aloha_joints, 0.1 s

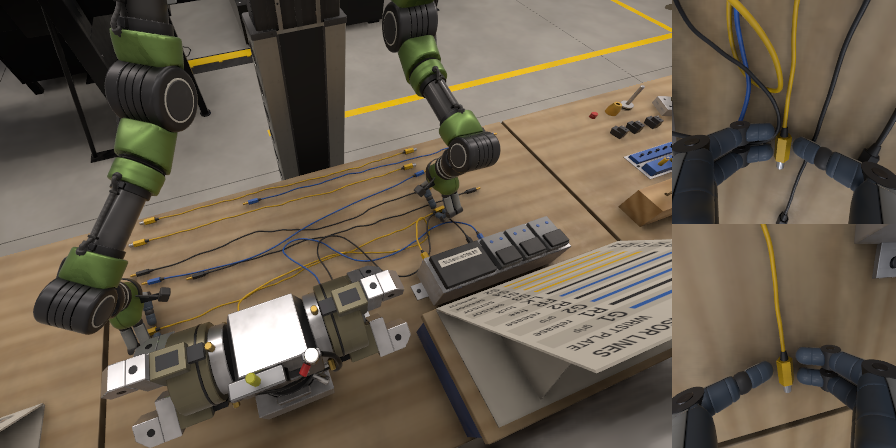R joints 37 22 50 -16 -95 -34, 450 -517 3, 21 -1 -98, 98 -1 21, 21, tips 0 -19 128, 12 20 130, -12 19 131. L joints -1 -6 85 5 -107 10, 389 209 2, 21 3 -98, -97 -14 -21, 17, tips 0 17 128, 12 -18 131, -12 -17 131. Torso joints 818. Base. Camera 757 -206 691, -52 18 -84, 35 94 -1
[-0.023, -0.100, 1.491, 0.083, -1.869, 0.174, 0.14, 0.000, 0.017, 0.128, 0.012, -0.018, 0.131, -0.012, -0.017, 0.131, 0.644, 0.389, 0.866, -0.287, -1.653, -0.600, 0.17, 0.000, -0.019, 0.128, 0.012, 0.020, 0.130, -0.012, 0.019, 0.131, 0.818, 0.000, 0.000, 0.000]

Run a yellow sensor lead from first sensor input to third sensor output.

[-0.025, -0.099, 1.480, 0.083, -1.856, 0.175, 0.08, 0.000, 0.014, 0.130, 0.012, -0.013, 0.131, -0.012, -0.012, 0.131, 0.643, 0.396, 0.845, -0.283, -1.638, -0.595, 0.11, 0.000, -0.016, 0.130, 0.012, 0.015, 0.131, -0.012, 0.014, 0.131, 0.817, 0.000, 0.000, 0.000]
